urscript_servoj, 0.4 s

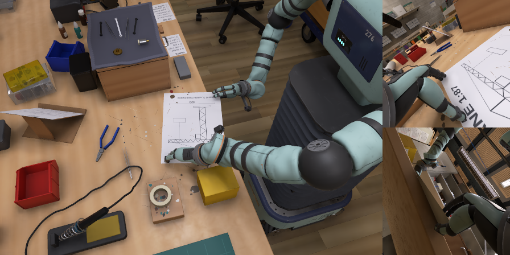R joints 7 38 -58 84 -98 -88 148, 395 -201 752, 99 -3 -11, 11 41 91, 28, tips 13 19 104, 18 59 105, 3 59 105. L joints 89 34 -112 79 37 -23 110, 577 28 762, -3 -27 -96, -95 31 -5, 81, tips 13 10 103, 18 -89 104, 3 -91 105. Torso joints 225. Camera 669 472 1602, -14 -55 -83, -96 27 -1
servoj([0.1248, 0.6650, -1.0124, 1.4735, -1.7061, -1.5340, 2.5909]) # right
rq_move(168) # right
set_thumb([0.013, 0.019, 0.104]) # right
set_index([0.018, 0.059, 0.105]) # right
set_middle([0.003, 0.059, 0.105]) # right
servoj([1.5465, 0.5853, -1.9507, 1.3742, 0.6495, -0.4089, 1.9265]) # left
rq_move(0) # left
set_thumb([0.013, 0.010, 0.103]) # left
set_index([0.018, -0.089, 0.104]) # left
set_middle([0.003, -0.091, 0.105]) # left
set_torso([0.225])

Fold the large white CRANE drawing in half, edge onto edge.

servoj([0.1379, 0.6614, -1.0095, 1.4627, -1.7024, -1.5235, 2.5929]) # right
rq_move(209) # right
set_thumb([0.013, 0.025, 0.104]) # right
set_index([0.018, 0.051, 0.105]) # right
set_middle([0.003, 0.051, 0.105]) # right
servoj([1.5341, 0.5834, -1.9418, 1.3690, 0.6362, -0.4123, 1.9296]) # left
set_thumb([0.014, 0.007, 0.103]) # left
set_middle([0.003, -0.090, 0.105]) # left
